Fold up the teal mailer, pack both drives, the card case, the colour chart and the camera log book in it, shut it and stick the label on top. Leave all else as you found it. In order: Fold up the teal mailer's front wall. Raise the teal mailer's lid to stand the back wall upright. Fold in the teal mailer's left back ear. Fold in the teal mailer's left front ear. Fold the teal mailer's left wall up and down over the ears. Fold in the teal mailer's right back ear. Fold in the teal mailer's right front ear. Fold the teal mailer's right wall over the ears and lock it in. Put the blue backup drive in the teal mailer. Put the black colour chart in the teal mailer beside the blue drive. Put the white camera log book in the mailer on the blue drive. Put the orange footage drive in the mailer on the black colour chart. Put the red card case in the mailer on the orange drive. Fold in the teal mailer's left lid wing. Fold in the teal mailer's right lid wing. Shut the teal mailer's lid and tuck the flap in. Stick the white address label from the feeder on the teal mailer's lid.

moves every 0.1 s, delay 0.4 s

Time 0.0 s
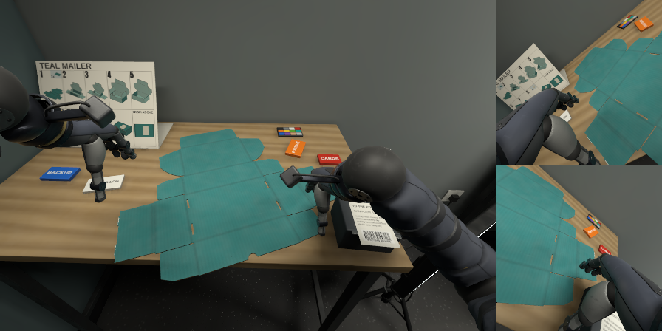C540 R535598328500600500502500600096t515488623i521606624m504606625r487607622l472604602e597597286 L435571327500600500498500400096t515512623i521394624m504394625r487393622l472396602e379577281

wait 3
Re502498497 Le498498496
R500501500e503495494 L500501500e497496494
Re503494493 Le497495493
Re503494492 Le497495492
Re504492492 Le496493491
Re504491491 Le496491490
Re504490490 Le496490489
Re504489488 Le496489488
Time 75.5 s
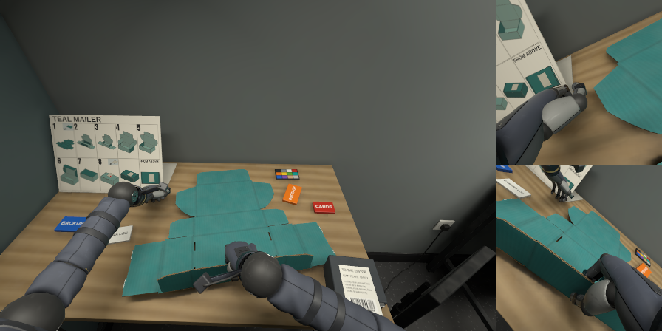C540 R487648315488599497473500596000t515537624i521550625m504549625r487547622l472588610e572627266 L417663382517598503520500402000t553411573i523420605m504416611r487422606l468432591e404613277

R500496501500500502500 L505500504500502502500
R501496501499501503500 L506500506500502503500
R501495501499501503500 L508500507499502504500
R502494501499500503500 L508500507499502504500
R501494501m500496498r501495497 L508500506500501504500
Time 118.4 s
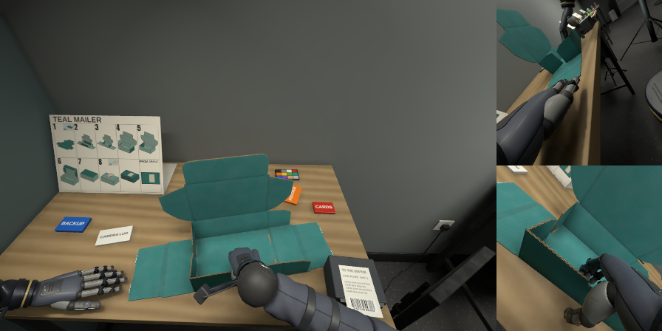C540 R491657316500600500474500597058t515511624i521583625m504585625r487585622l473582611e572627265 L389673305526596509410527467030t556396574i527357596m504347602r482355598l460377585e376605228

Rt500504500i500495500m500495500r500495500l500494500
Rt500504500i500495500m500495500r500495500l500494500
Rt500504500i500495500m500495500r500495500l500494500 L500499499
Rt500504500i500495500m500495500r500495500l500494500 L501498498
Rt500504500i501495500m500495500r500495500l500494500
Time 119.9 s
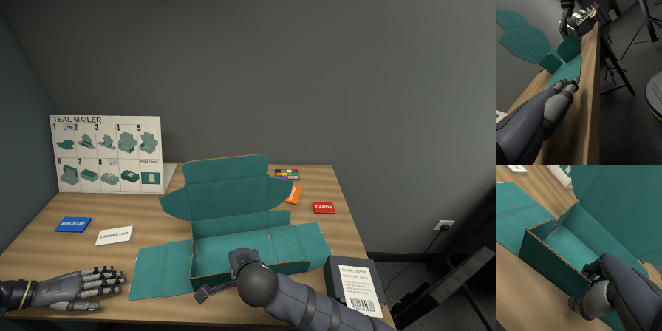C540 R491657316500600500474500597017t515529625i521560626m504562626r487562622l472564609e572627265 L389673305525596509410527467030t556396574i527357596m504347602r482355598l460377585e376605227

Rt500506500l500496500
Rt500502499m500499499r500494500l500493500
Rt502519492i499488495m500496497r500495500
Rt505534481i498479489m501491494
Rt506543474i497475486m501489493r502493496
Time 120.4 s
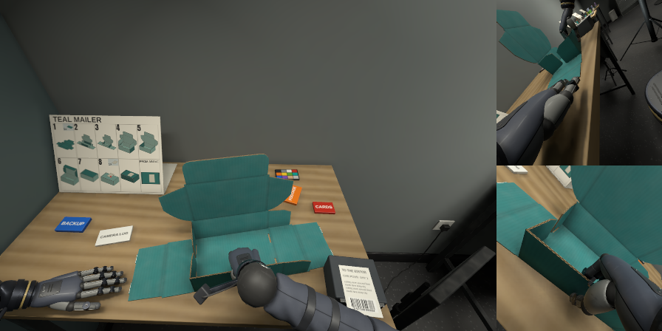C540 R491657316500600500474500597002t515536625i521553626m504553626r487554622l472556609e572627265 L389673305526596509410527467030t556396574i527357596m504347602r482355598l460377585e376605227

Rt506541475r502492496
Ri498474486m500489494
R500499500500500501500
R501497500
R501495499500500503500
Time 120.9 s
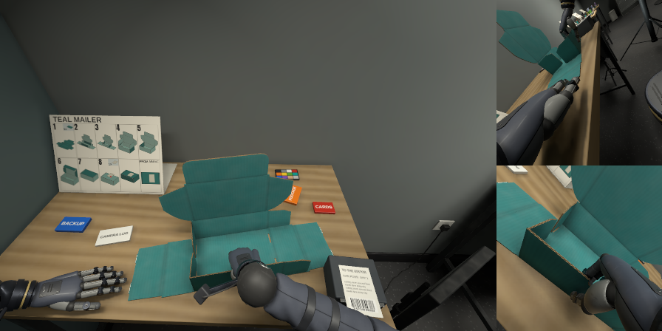C540 R491657316500600500474500597000t515539624i521552626m505551624r487549623l472549609e572627265 L389673305526596509410527467030t556396574i527357596m504347602r482355598l460377585e376605227

R501493499501500504500
R501491499501501505500
R501488500501501506500
R501488500500500506500
R501489500500500506500
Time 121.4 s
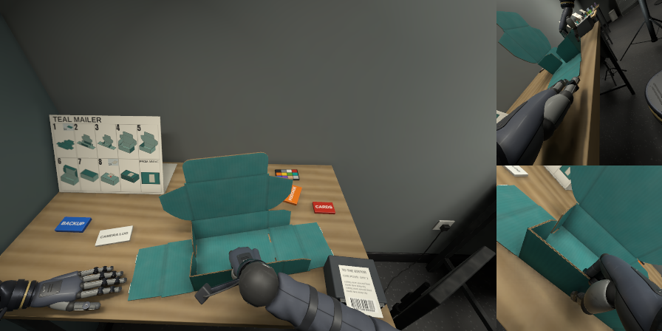C540 R491656316498600500474499596000t515540624i521551626m502550624r487549622l472549609e573627264 L389673305526596509410527467030t556396574i527357596m504347602r482355598l460377585e376605227

R502490500501501506500
R502490499501501506500
R501493499500501504500
R501495500500501503500
Rt505540476m503490495r502492495
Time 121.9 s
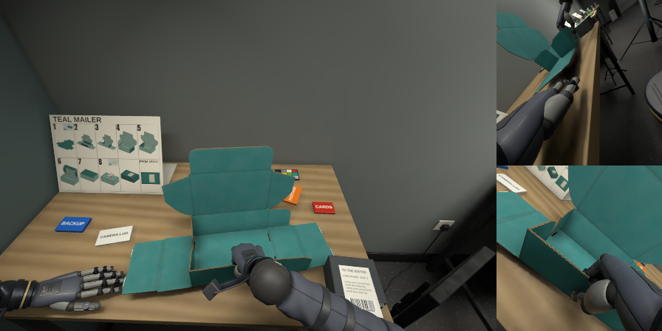C540 R492650316488599501474496596000t515540624i521551626m502550624r487549622l472549609e577627263 L389673305526596509410527467030t556396574i527357596m504347602r482355598l460377585e376605227

hold
hold
L505499500
L511499501
L518499502
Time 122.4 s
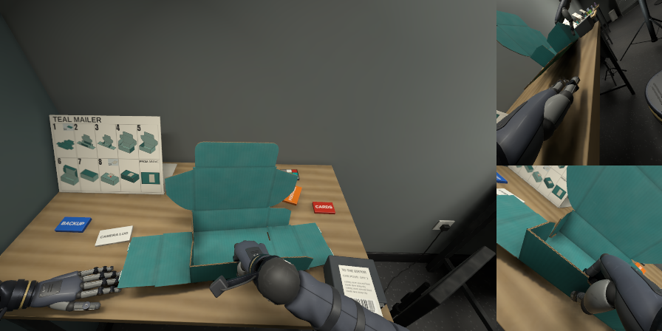C540 R492647316481598502475493596000t515540624i521551626m502550624r487549622l472549609e579627261 L389673305526596509410527467030t556396574i527357596m504347602r482355598l460377585e376605227

L523498503
R500501500500500499500 L525497504
R499503500 L524496504e500500499
R499505500500501498500 L520496504
R499507499499501497500r501493496e497500505 L515496504
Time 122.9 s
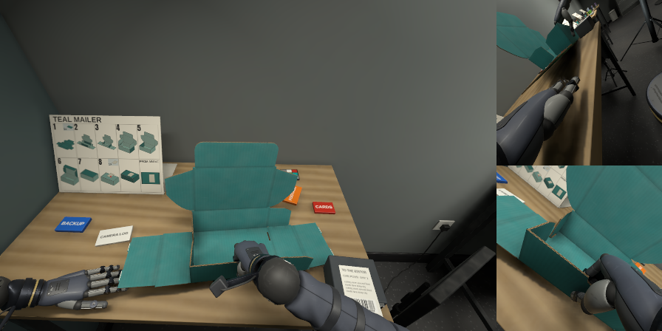C540 R492647316481598502475493596000t515540624i521551626m502550624r488549622l472549609e579627261 L395672306525596509410527467030t556396574i527357596m504347602r482355598l460377585e377605226

R500509499499501495500 L510495504
R500510500499501495500 L506494503
R499511500499500495500 L503492503500501500500
R500511500499500495500 L501491502500502500500
R500511500499501495500 L501491502
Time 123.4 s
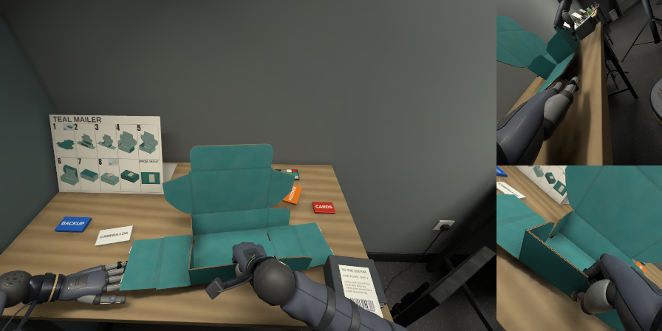C540 R492649316486599502474495597000t515540624i521551626m502550624r487549621l472549609e578626262 L406670308525596509410527467030t556396574i527357596m504347602r482355598l460377585e377606225

R500510500500501495500 L503490501500501499500
R500508500500501495500 L503489501500502499500
R500507500t504539477 L503489502i500500501
R499505500499500498500 L503487503500501500500m501499498
L503485503500502500500
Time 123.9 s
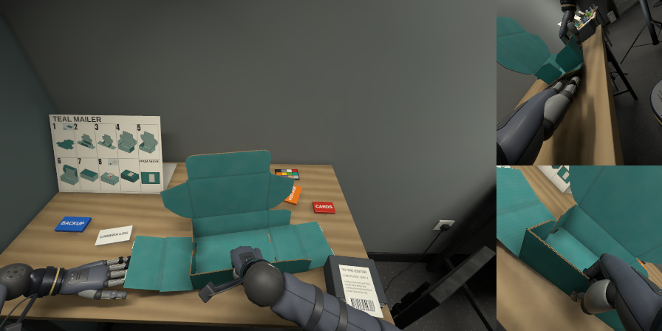C540 R492655316495600500474498597000t515540624i521551626m502550624r487549621l472549609e575627264 L407666309525596508409527469029t556396574i527357596m504347602r482355598l460377585e376605226

L503484504i500500499m500497497
L503483504500502500500i500499498m500497497
L504482503i500500499
L506482504500502499500m500498497
L508483504
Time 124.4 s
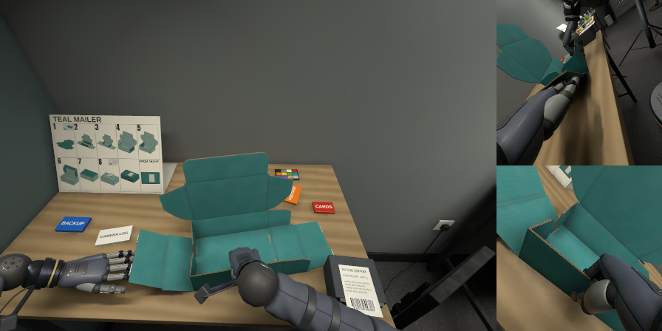C540 R491657316499600500474500597000t515540624i521551626m502550624r487549621l472549609e572627265 L408659310526596507408527471029t556396574i527356597m505349604r482355598l460377585e374602227

L510483505500502500500m500497496
L512484504m500498498
L513484505500502499500e497494506
L512485505
L512486506500502499500m500498498
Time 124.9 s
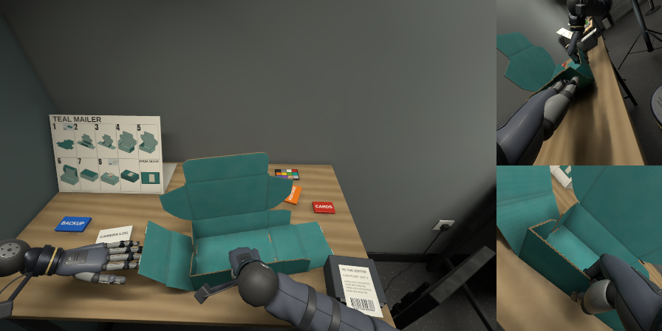C540 R491657316500600500474500597000t515540624i521551626m502550624r487549621l472549609e572627265 L412650312526596506407527474029t556396574i527357596m505347602r482355598l460377585e372599229

L515488506
L517489507501502499500
L517492506501502499500
L517494506500502499500
L517497505500502499500
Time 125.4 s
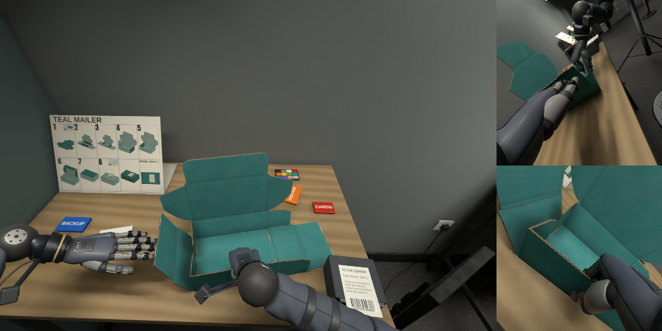C540 R491657316500600500474500597000t515540624i521551626m502550624r487549621l472549609e572627265 L418642315527596505406527477030t556396574i527357596m505346602r482355598l460377585e371597233

L517499505
L518500505500501499500m499499499
L518500505500501498500
L516500505500501499500
L514500504501501500500m500499498
